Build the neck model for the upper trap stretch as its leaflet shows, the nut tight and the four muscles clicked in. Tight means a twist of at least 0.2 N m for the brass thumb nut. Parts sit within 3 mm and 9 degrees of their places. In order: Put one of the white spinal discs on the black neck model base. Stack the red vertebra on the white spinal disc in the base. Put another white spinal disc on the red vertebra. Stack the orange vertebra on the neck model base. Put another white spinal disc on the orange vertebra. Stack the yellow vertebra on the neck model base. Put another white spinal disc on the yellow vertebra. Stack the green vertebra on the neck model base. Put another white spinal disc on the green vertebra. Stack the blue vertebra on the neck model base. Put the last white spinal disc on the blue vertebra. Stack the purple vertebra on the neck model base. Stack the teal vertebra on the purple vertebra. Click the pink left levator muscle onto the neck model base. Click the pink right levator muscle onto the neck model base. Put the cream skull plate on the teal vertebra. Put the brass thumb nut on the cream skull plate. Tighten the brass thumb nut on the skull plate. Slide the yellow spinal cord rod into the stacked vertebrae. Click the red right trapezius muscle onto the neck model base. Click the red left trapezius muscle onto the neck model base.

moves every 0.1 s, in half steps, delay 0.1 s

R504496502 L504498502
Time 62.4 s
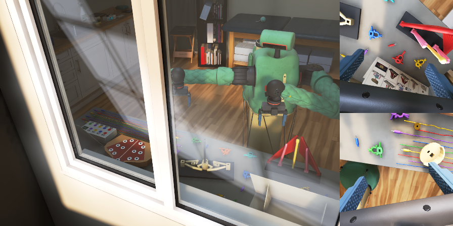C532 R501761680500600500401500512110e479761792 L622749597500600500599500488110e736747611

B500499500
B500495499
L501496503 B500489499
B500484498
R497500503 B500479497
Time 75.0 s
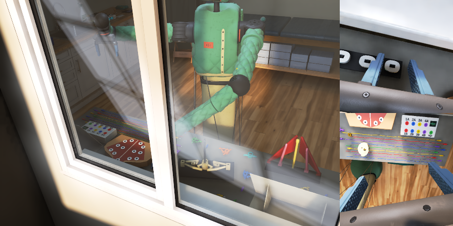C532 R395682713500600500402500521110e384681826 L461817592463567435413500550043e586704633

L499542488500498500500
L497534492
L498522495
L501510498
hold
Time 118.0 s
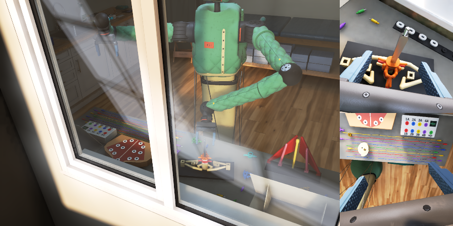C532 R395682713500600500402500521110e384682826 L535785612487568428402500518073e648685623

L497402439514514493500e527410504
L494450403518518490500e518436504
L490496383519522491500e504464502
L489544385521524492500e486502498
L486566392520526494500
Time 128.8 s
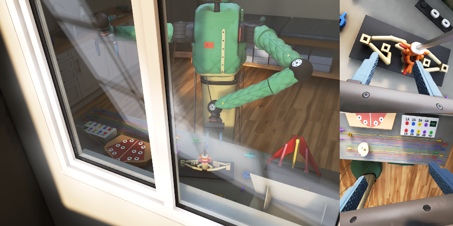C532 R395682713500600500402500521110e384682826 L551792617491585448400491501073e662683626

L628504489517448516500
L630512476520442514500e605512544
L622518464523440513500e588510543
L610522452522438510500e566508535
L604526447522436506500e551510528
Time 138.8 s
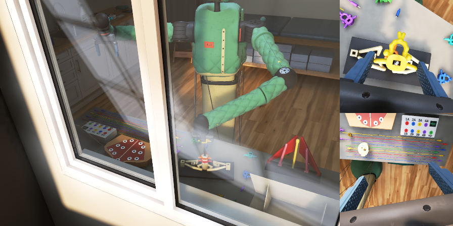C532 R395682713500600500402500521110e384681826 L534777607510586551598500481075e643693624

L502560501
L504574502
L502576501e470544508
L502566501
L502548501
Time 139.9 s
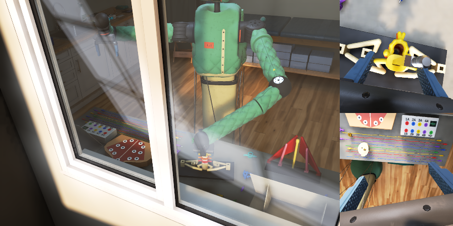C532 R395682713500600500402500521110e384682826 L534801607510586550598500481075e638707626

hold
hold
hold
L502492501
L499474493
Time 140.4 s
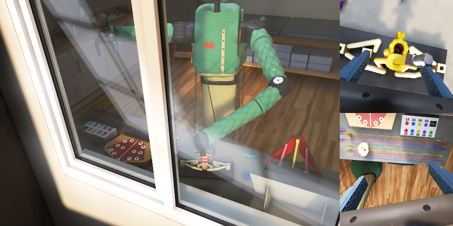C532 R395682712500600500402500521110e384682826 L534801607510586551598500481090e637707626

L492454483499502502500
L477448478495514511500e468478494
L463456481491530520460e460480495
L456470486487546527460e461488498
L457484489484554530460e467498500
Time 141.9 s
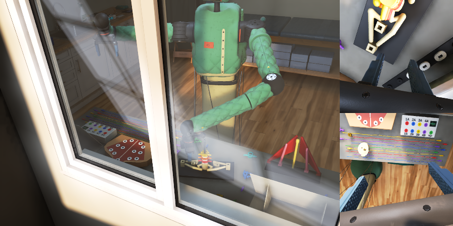C532 R395682713500600500402500521110e384681826 L510797595497600509502509400043e628701625

L478512485476564509500
L479514488477564507500
L477512487478564505500e466502502
L477512487477564503500e466498502
L477510487475564502500e464500501
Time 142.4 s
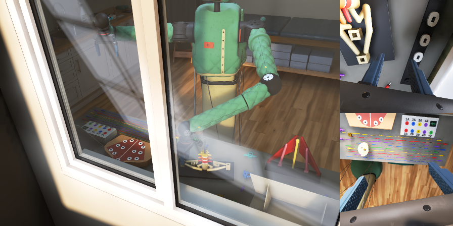C532 R395682713500600500402500521110e384682826 L504801592492599494451491413043e624701625

L478512490474564499500e468502503
L478508485473564496500e468498503
L477508483473564496500e462498502
L479508484474562495500
L478508481471564491500
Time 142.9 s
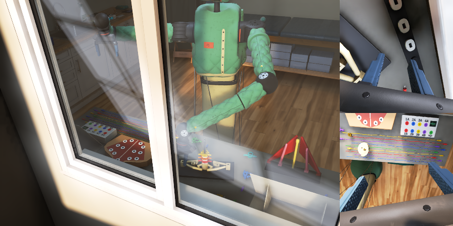C532 R395682713500600500402500521110e384682826 L497805587484596477410476464043e619699624

L481510478470562488500
L480510477470560488500
L480508477471560487500e454494505
L480510477470558484500e453492507
L480510477470554484500e452496509
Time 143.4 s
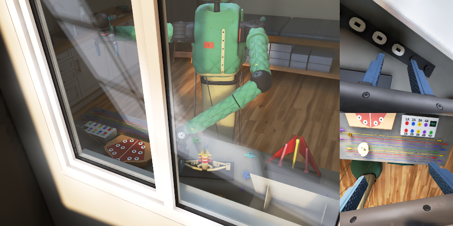C532 R395682713500600500402500521110e384682826 L491809581478590463404486524043e612696625

L481514485474544486500e451504511
L484518488484528492500
L485526495493512497500
L494518499
L499504502
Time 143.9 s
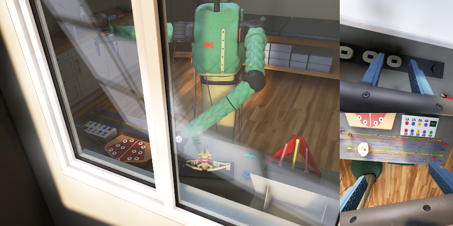C532 R395682713500600500402500521110e384681826 L486814577474586456414500550043e604696626

hold
hold
hold
hold
L502516501
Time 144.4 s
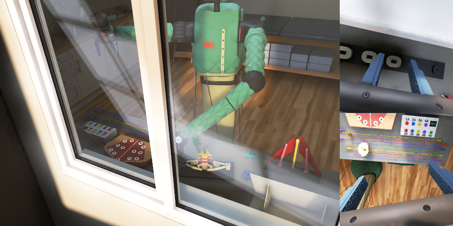C532 R395682713500600500402500521110e384681826 L486815577474586455414500550043e603696626

L501536498
L499548497500498500500
L500546496
L500534496
L502522496
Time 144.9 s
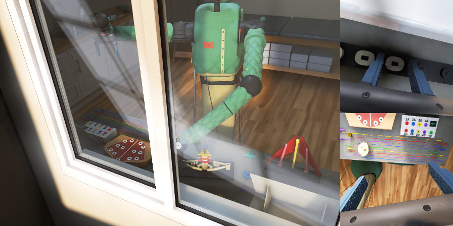C532 R395682712500600500402500521110e384681826 L485824576475586455413500550043e600704629

L500508500
hold
hold
L504498502500498500460
L504498502500498500460
L504496502500500500460
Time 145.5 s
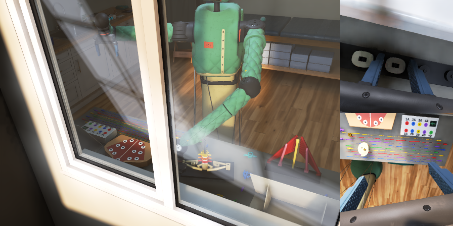C532 R395682713500600500402500521110e384681826 L485827576475586455413500550043e599707630

L504496502499500502463
L504494502
L501486503500500500500
L501474503e484490501
L501464503e487482499
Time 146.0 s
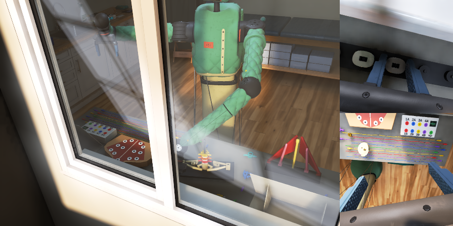C532 R395682712500600500402500521110e384681826 L485827576475586455413500549034e599706629

L504456502
L504456502
L504458502
L503474503
hold
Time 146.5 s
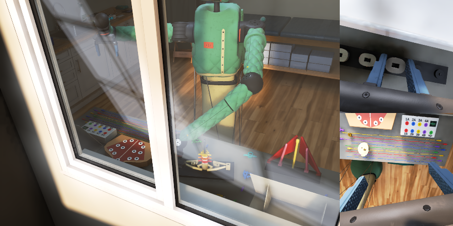C532 R395682713500600500402500521110e384682826 L485817576475586455413500549034e601699627

hold
hold
L516476503
L532452506
L554428516
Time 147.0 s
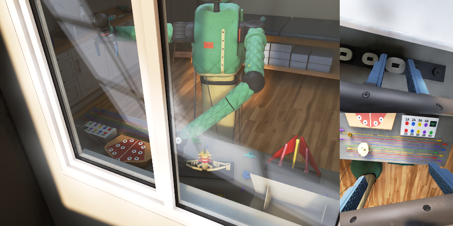C532 R395682712500600500402500521110e384682826 L487813576475586455413500549034e603697627

L570418530502500501500e567436483
L577406538504496502500e576430484
L577402542504492502500e571432489
L580404541503482499500e567434493
L584404537501474498500e563436498
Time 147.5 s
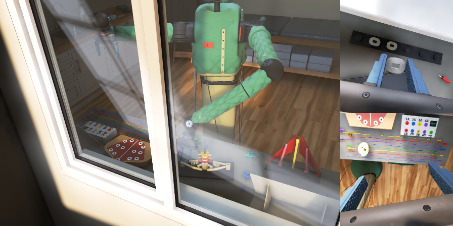C532 R396682713500600500402500521110e384682826 L504791584475586455411498545034e624679622

L586412533502468496500e555444501
L589412532499468497500e556448504
L586424537499472497500e550456506
L575444539498480499500e548468507
L553466529498488499500e529482504
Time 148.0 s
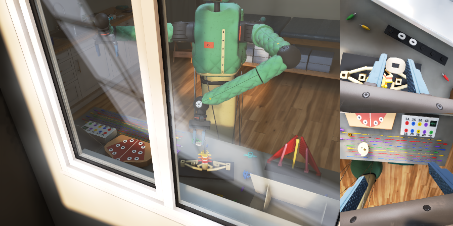C532 R395682713500600500402500521110e384681826 L524771592488586450403500523034e643663623

L535490520e513498501
L516500509e498504499
L505500503
hold
hold
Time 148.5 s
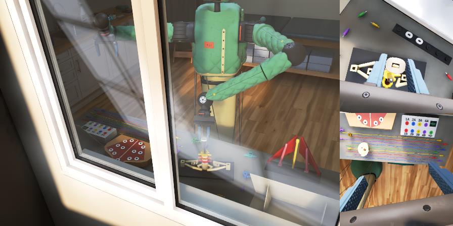C532 R395682712500600500402500521110e384681826 L532768596491586449402500518034e649660624

L507496514
L509498524
L508498526
L505500522502500501500
L505500518
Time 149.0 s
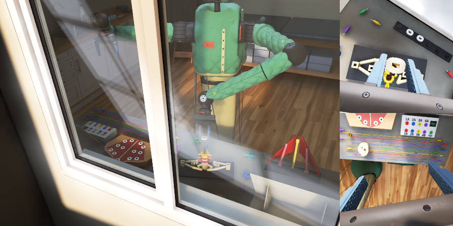C532 R395682713500600500402500521110e384682826 L533768600491585449402500518034e650660624

L506500516
L506502516
L506504516
L504508511
L502512505
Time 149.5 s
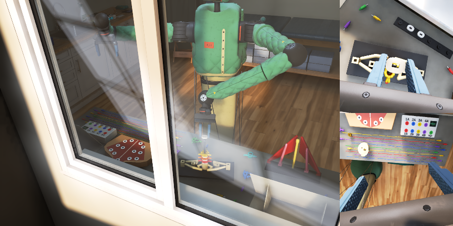C532 R395682712500600500402500521110e384681826 L534769604490586450402500518034e650661624

L503518503
L504520502
L504522502
L502522501
L502528501
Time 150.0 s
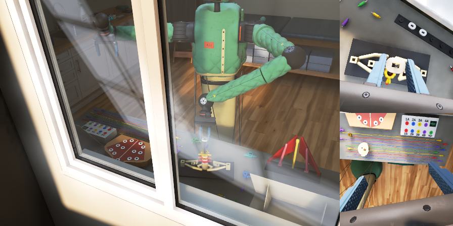C532 R395682712500600500402500521110e384681826 L534775604491586450402500518034e649665623

L501534503e478526496
L504548502e473534496
L502560501
L504564502
L504560502
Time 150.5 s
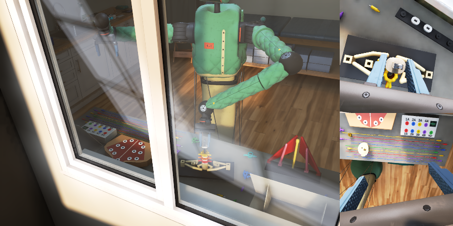C532 R395682713500600500402500521110e384683825 L533786604491586450402500518034e646672623

L504548502
L504532502
L504514502
hold
hold
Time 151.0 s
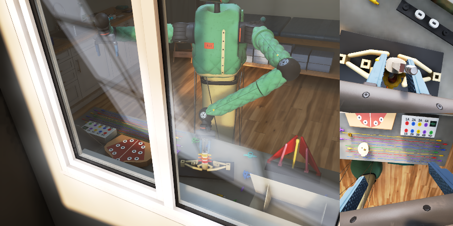C532 R395682713500600500402500521110e384682826 L533797604490586450402500518034e644680622

hold
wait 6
L502496501501500498514
L502496501501500498509
hold
hold
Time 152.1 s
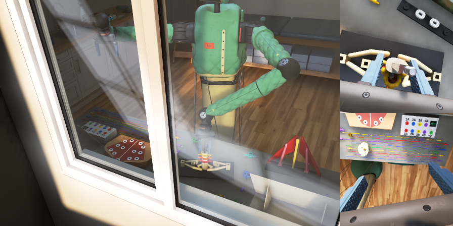C532 R395682713500600500402500521110e384682825 L534797604491586450402500518048e644680622

L503488508
L505468518
L504456544
L503462580499504502500
L498482609499508502540
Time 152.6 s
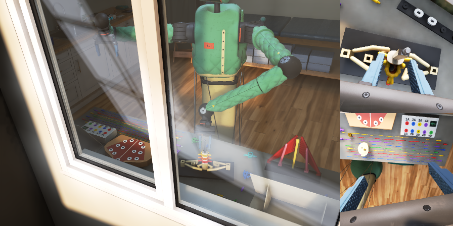C532 R395682712500600500402500521110e384682826 L534792608491586450402500518043e645677623

L496506619500512500500e470520497
Re496488494 L495526625500514500500e461532498
L496540624500512500500e457548498
L495546621500510500500e452560500
L488548618499510502500e439564503
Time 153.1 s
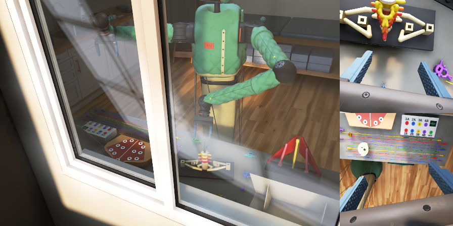C532 R395682713500600500402500521110e384681826 L533795639485586451404500528083e640683622

L481550619499508502500e429572507
L480550614500506500500
L484550611501504498500
L493546596
L499542570501500498500
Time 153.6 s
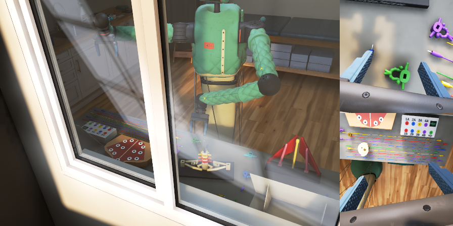C532 R395682713500600500402500521110e384681826 L527810671482586452406500534083e623702625

L499540539
L499528513
L500514504
hold
hold
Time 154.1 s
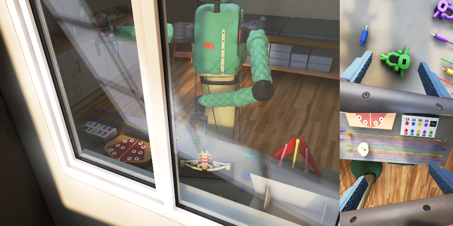C532 R395682712500600500402500521110e384681826 L527817678483586452406500534083e617712628

hold
L501516498
L498536495497500501500
L497548492
L499546493
L500536491
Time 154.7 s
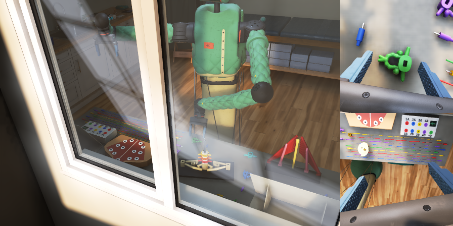C532 R395682713500600500402500521110e384681826 L526824677483586451406501534083e616716629

L500524496e509528509
Le512526508
L504502502
L502498501
hold
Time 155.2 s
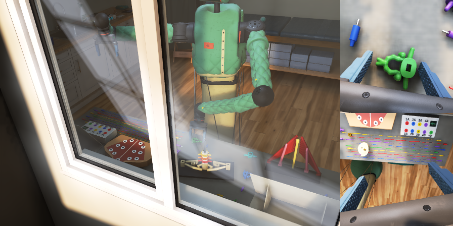C532 R395682713500600500402500521110e384681826 L526830676483586451406500534083e618722631

L502498501500500500460
L502498501500500500460
L502496501499500502460
L502496501499500502460
L504498502500500500490
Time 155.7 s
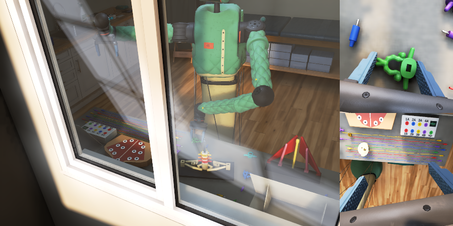C532 R395682713500600500402500521110e384681826 L526830676482585451406500534067e618722631

L501498503500500500490
L501492503500500500490
L502482501
L502470501
L504460502
L504456502
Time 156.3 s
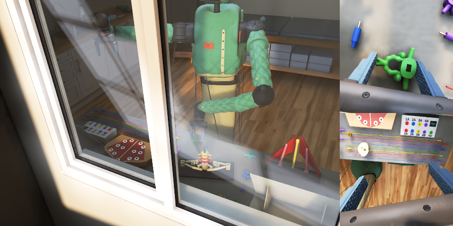C532 R395682713500600500402500521110e384681826 L526827676483585451406500534067e619720630

L502458501
L501468503
L502484501
hold
hold
